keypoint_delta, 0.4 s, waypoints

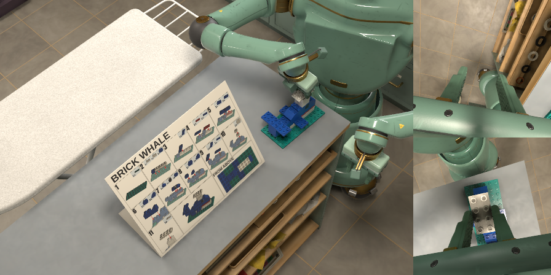R 186 1203 945, 23 95 21, 66 1 -75, 31. L 320 1264 691, 1 100 0, -74 0 68, 48. Base. Camera 2179, -7 83 55, 100 8 0

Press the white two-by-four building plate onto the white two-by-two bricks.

R500509501507499492494499506 L500500500 B500500500
